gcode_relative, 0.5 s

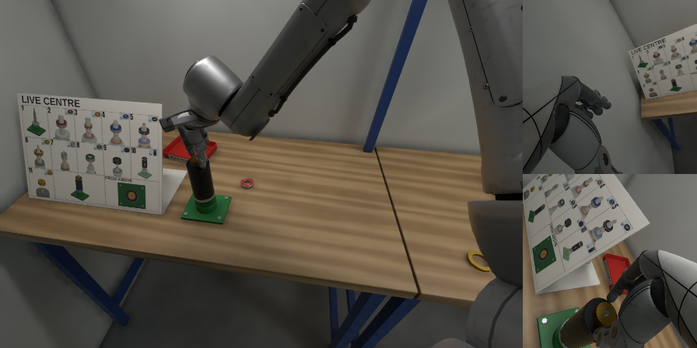R 635 -46 189, 0 0 -100, 96 27 0, 24, tips 14 23 134, 16 78 135, 7 47 80, -11 44 71. L 460 523 501, 0 0 -100, -100 0 0, 104, tips 9 10 133, 25 -112 135, 7 -113 135, -11 -113 131. Base. Head -20 41. Camera 133 -27 558, 70 -26 -66, -34 -94 0

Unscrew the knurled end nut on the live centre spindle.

T1 G91 G1 X0.1 Y-0.6 Z-0.4 A-0.1 B0.0 C-56.5 S23.4
T2 G91 G1 X-0.1 Y0.9 Z-0.3
